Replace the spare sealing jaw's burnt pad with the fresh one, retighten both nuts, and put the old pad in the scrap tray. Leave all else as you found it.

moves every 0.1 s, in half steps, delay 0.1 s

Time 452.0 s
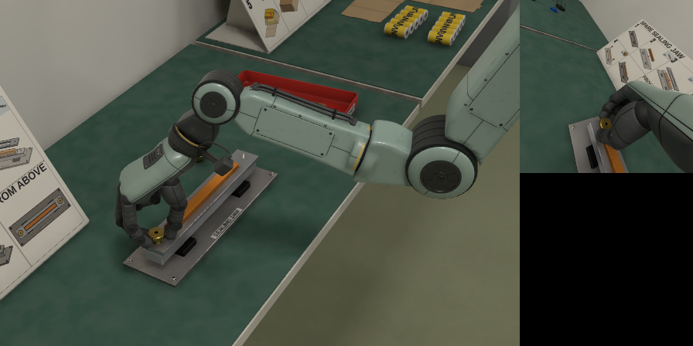C538 R452705477500600500401500487020t520536649i531574649m509575650r487549572e564665468

R500500500500532500500
R500500500500532500500t501509498m499495498r500501497
R500500500500530500500t501508498
R500500500500530500500t501509498r500501498
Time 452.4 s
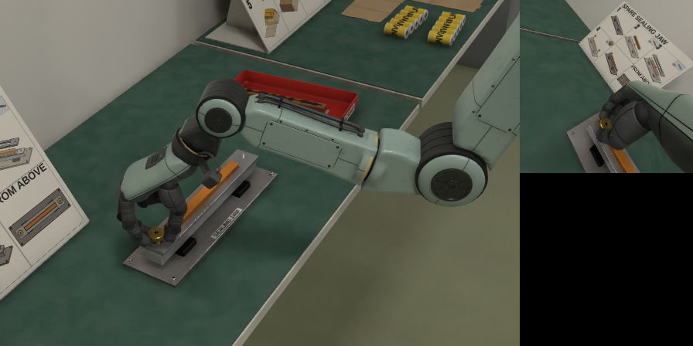C538 R452705477500600500401500512020t520536649i531574650m508575650r487550569e566666465

R500500500502528500500t501508498r500502499
R500500500502520500500
R500500500500514500500
R500500500500512500500
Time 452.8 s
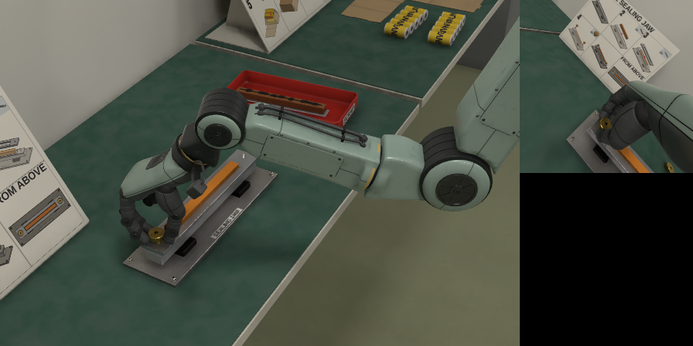C538 R452705477500600500405500530020t520536649i531574650m508575650r487552567e566666464

R500500500500510500500
R500500500500510500500
R500502500500512498500
R500500500500520498500
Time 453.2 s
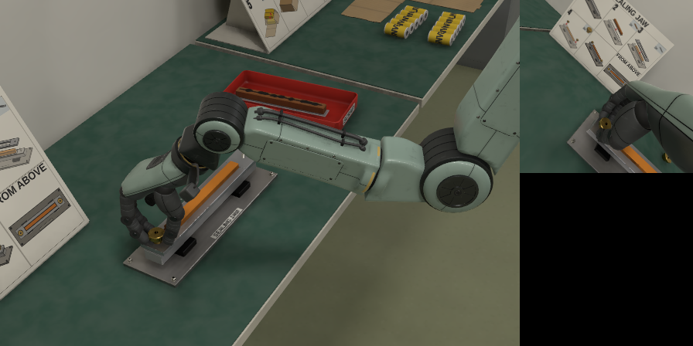C538 R452705477500600500408500538020t520536649i531574650m508575650r487552568e565666463

R500500498500528500500
R500500498502532500500
R502500500502530500500t501509498
R500500500500498500500t501510498i499496499
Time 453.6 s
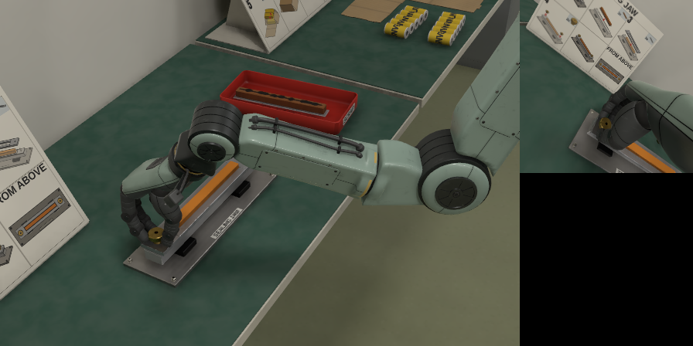C538 R452705477500600500418500557020t519536648i531575650m508575650r487552568e564665461

hold
hold
hold
hold
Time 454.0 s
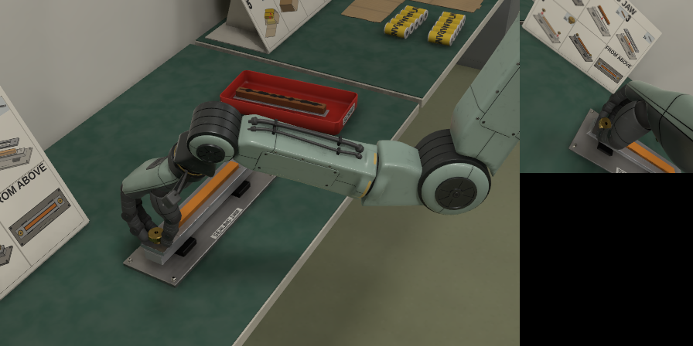C538 R452705477500600500416500554019t520537649i531575650m508575650r487552568e564666461

Rt500507498i499497499m500496499
R500500500500502500500
R500500500500504500500
R500500500500508500500
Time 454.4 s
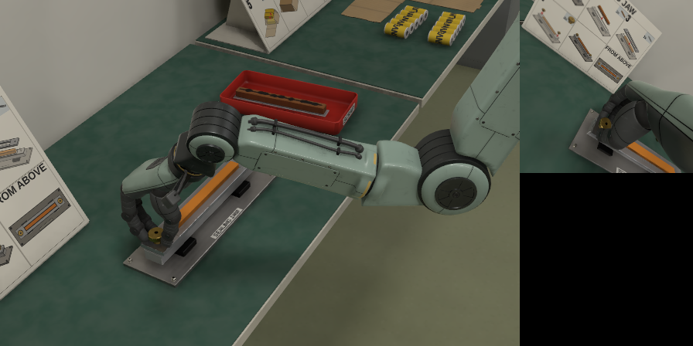C538 R452705477500600500416500555020t520536649i530575650m508575650r487552568e564666461

R500500500500514500500
R500500500500518500500
R500500500500520500500
R500500500500522500500
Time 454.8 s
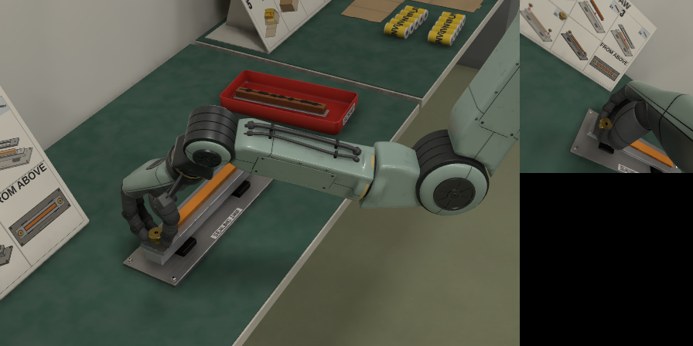C538 R452705477500600500423500564020t519536649i530575650m508575650r487552568e562665460

R500500500500524500500
R500500498500524500500
R500500498500524500500
R500500500500524498500
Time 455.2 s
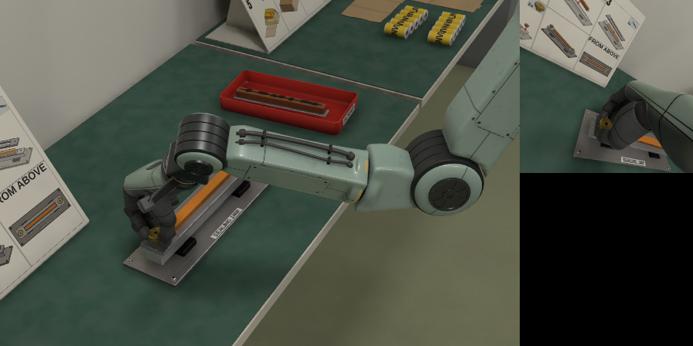C538 R452705477500600500436500577020t519536648i530575650m508575650r487552568e560663458

R500500500500526498500t502509498i500496499m500494498
R500500500500526500500t501507498i500497499m500495498
R500500498500524500500
R500500498500524500500
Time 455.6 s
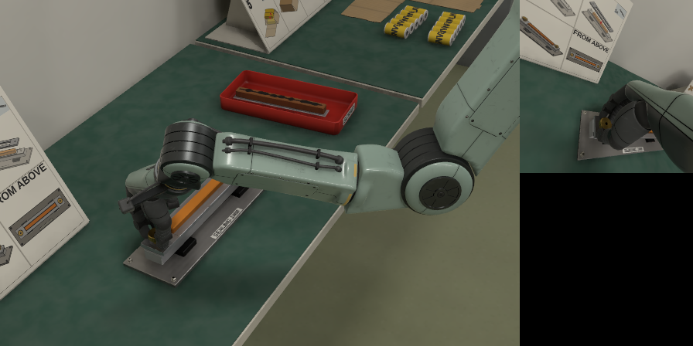C538 R452705477500600500452500588020t519536648i531575649m508575650r487552568e555661457

R500500500500524500500t501508498i499496499
R500500500500524498500t502509498m500494498
R500500500500526498500t501507498i499497499m500495498
R500500500500526500500
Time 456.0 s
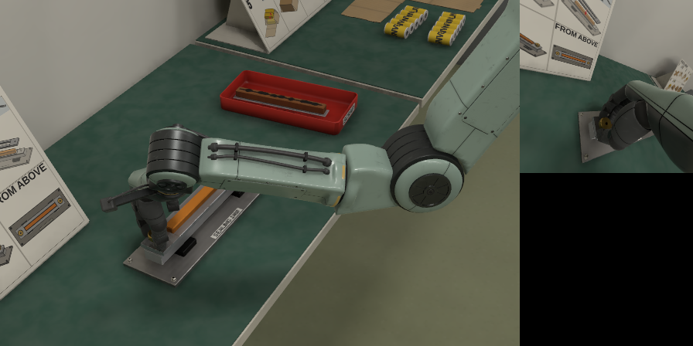C538 R452705477500600500469500595020t519536648i531575649m508575650r487552568e550658455

R500500498500524500500
R500500498500522500500
R500500500500522500500t501508498i499496499m500494498
R500500500500520498500t501509498i499495499
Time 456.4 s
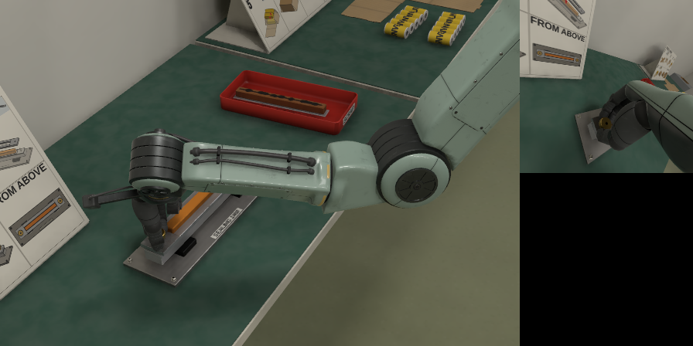C538 R452705477500600500487500599020t519537648i531575649m508575650r487552568e545655454

R500498500500516498500t501507499i500496500m500495499
R500500500500512500500
R500500500500508500500
R500500498500504500500t502508498i499497499m500495498
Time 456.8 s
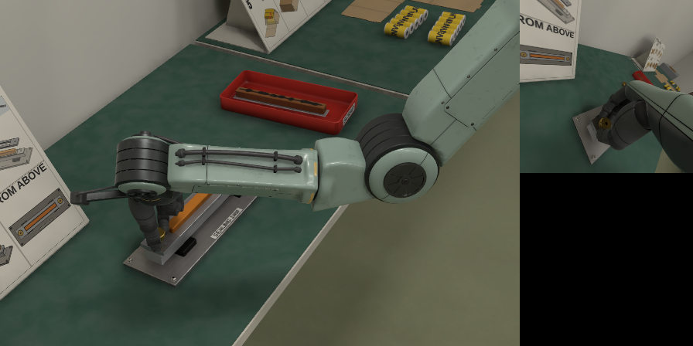C538 R452705477500600500499500600020t519536649i531574650m508575650r487552568e542653454

hold
hold
Rt502509498i499496499m499494498
Rt502510497i499495498m499493497
